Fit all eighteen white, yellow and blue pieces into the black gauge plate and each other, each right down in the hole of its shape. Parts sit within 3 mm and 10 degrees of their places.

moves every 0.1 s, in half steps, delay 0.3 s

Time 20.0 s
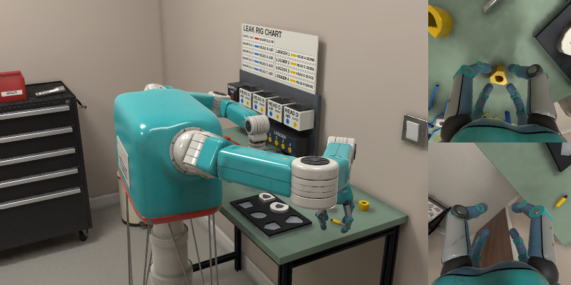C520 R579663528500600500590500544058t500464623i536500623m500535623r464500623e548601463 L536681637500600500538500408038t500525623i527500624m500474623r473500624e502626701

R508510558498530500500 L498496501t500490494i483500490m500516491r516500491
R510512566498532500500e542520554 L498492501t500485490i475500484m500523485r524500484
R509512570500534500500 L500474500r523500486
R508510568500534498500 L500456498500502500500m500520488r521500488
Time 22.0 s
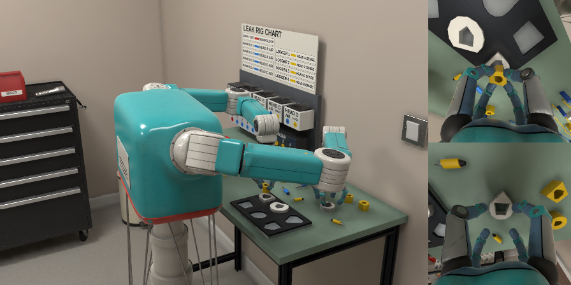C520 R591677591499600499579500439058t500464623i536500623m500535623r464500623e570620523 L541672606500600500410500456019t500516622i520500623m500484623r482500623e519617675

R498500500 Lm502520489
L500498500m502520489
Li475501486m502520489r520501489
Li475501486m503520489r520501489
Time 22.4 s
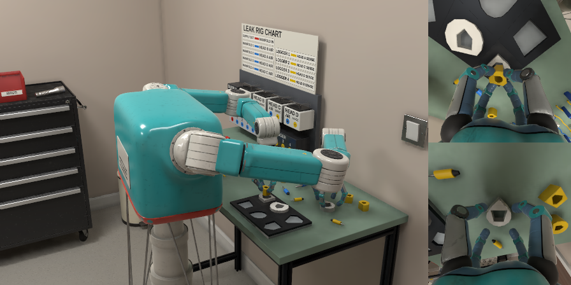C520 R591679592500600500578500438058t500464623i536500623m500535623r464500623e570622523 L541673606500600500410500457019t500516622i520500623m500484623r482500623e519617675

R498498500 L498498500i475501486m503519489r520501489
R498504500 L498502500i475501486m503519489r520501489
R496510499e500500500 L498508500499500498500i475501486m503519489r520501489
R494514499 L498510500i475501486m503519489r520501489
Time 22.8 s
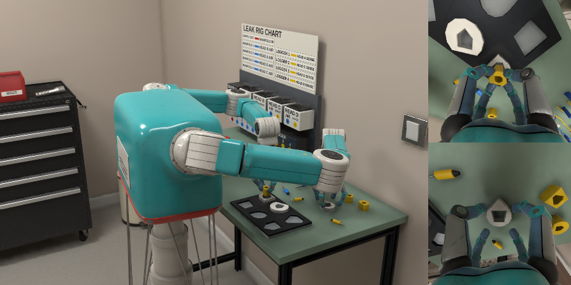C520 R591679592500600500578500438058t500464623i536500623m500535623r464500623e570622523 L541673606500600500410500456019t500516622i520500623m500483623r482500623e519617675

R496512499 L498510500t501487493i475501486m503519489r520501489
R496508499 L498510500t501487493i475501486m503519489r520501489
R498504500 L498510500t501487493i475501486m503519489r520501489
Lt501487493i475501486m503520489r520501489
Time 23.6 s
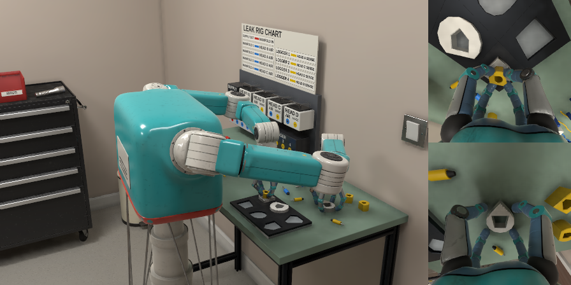C520 R591683592500600500578500438058t500464623i536500623m500535623r464500623e570623523 L541677606501600499410500456019t500516622i520500623m500483622r482500623e519620675

Lt501487493i475501485m504519489r520501489
Rt500504500i496500500m500496500r504500500 L500498500t501490495i480501490m502515492r515501492
R500498500t500512500i489500500m500489500r512500500 L500502500t500497499i493500498m501505498r505500498
R500500500t500512500i489500500m500489500 L500504500t500501500i501500500m500499500r499500500
Rt500504500i497500500m500497500r503500500 L500504498t500502500i502500500m500498500r498500500
R499498498t500504498i493500498m500492498r506500498 L500502498t500503500i503500500m500497500r497500500
R499496498t500510495i484500493m500483493r515500493 Lt500504500i504500500m500496500r496500500
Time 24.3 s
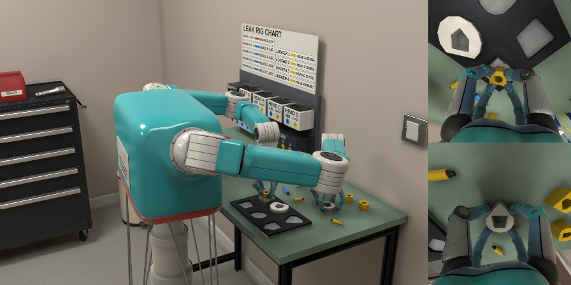C520 R591684592500600500578500438044t500472624i529500623m500529623r471500623e570623523 L541678606501600499410500456022t500517623i521500624m500482623r481500623e519620675

R500490500t500516493i477500490m500476490r522500490 L498494500t500513500i512500500m500487500r487500500
R500474502m500478490 L498486500t500516500i518500499m500484500r481500499
R500458502i479500491r520500492 L497480503t500513500i513500499m500487500r486500500
R498456500 L500480518500492500500i506500499r493500500
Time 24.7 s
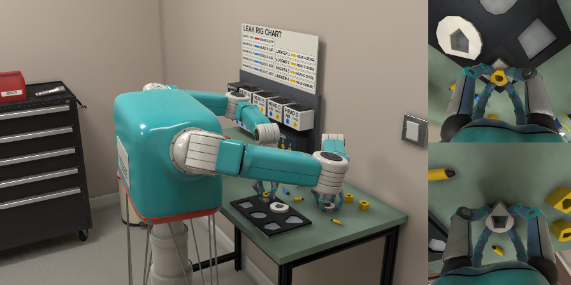C520 R591683592500600500578500438042t500472623i528500623m500528623r472500622e570623523 L541679606501600499410500456032t500523623i525500624m500477623r476500623e519620675

R495464497500498500500m500479491 L507486539500484498500t500502500i500500501r499500500
R484480496498490500500 L513494571500474498500i498500500
R470490495500480500500 L517498597500468498500r501500500
R442496486500466500500 L519498614502464499500
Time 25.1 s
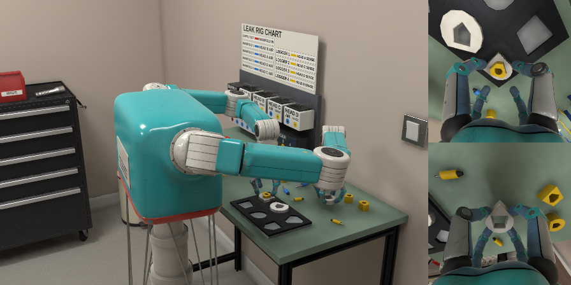C520 R591676592500600500579500438042t500472623i528500622m500528622r473500622e571619522 L542675610502600499413501451057t500536623i537500623m500465623r463500623e517618679

R415496477500454500500 L522498619503462497500
R399498473500446500500e500498467 L522498619501462496500
R395500474500444500500 L520496618501464496500e445500563
R393500476500444500500 L520496618501464496500
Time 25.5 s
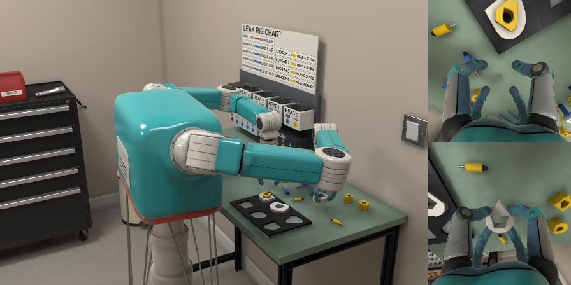C520 R579675589500600500591500459042t500472623i528500622m500528622r473500622e571619517 L547675634503600501429503430058t500536623i536500623m500465623r464500623e508617695

R393500476500446502500 L522496619501462496500
R393500476498446501500 L524496619501462496500
R395498476498446501500 L524496613501464496500
R406496479500448500500 L516498595501468496500
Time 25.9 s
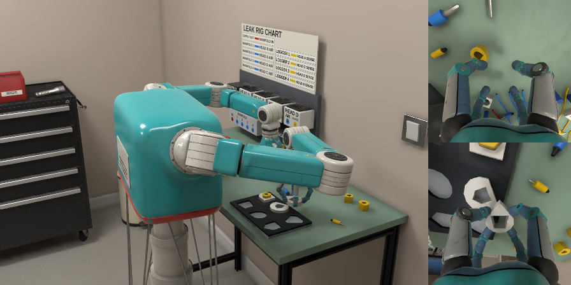C520 R556675584500600500600500500042t500472623i528500622m500528622r473500622e570620513 L553675660505600502451505413058t500536623i536500623m500465623r464500623e497616708

R422496481500452500500 L512502569501474496500
R450498488500466502500 L507510539500484498500
R473502493500482502500 L502516517500492498500
R490508498 L499514504
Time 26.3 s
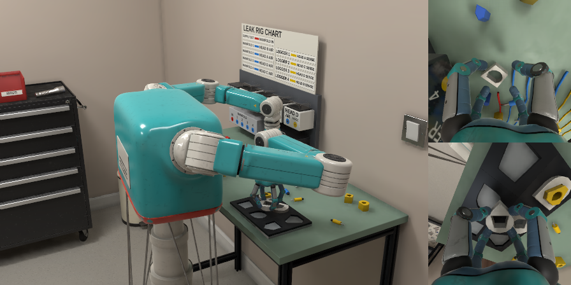C520 R536675580501600500592499538042t500472623i528500622m500528622r473500622e570621516 L557676680507600504473506404058t500536623i536500623m500465623r464500623e490615713

R496510499500498500500 L498506500
R498506500
L499498498
hold
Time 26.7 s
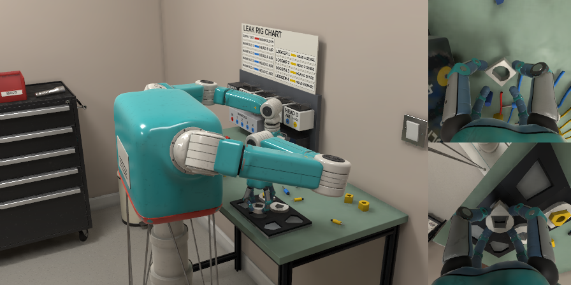C520 R533677579500600500589500546042t500472623i528500622m500528622r473500622e570623517 L558679683508600504477506403058t500536623i536500623m500465623r464500623e490617714

hold
hold
R500504498500502500500 L496502499
R501508496500504500500 L497510497
R499510498500504500500 L497514497
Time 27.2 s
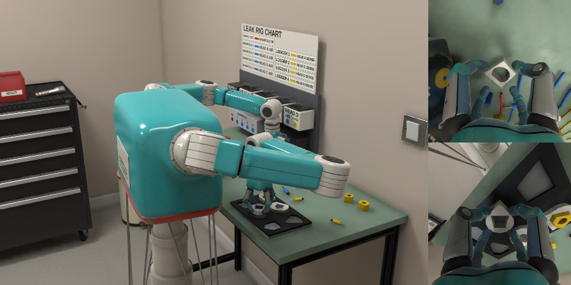C520 R533678579500600500589500546042t500472623i528500622m500528622r473500622e570623517 L558680683508600504477506403058t500536623i536500623m500465623r464500623e490617713

R498508500i479499491m501479491r519499493 L497514497
R498508500 L498510500
R498506500 L498504500
R498502500
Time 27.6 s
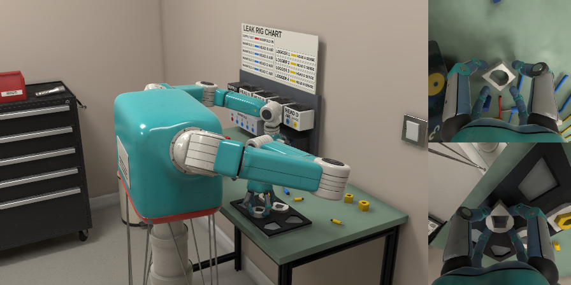C520 R533681579500600500590500544042t500472623i528500622m500528622r473500622e569625516 L557683682508600504477506403058t500536623i536500623m500465623r464500623e490619713

R498502500i479499491m501479491r519499492
Ri479499491m501479491r519499492
Ri479499491m501479491r519499492
Rt500511496i484499494m501484494r515499495 Lt500496500i496500500m500504500r504500500
R498500500t500504499i494500499m500494499r505500499 L500498500t500488500i488500500m500512500r512500500
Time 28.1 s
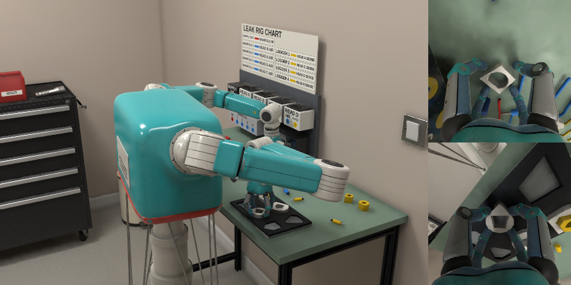C520 R533681579500600500590500544042t500472623i528500622m500528622r473500622e569625516 L557684682508600504477506403058t500536623i536500623m500465623r464500623e489619713

R498498500t500499500i501500500m500501500r499500500 Lt500488500
Rt500498500i502500500m500502500r498500500 L500498502t500488500i488500500m500512500r512500500
Rt500497500i503500500m500503500r497500500 Lt500498499i497500499m500504499r503500499
R498498500t500497500i503500500m500504500r497500500 L498494501t500492496i489500495m500514494r510500495
R499494498t500497500i503500500r497500500 L498490500t500486492i481500490m500522489r518500490
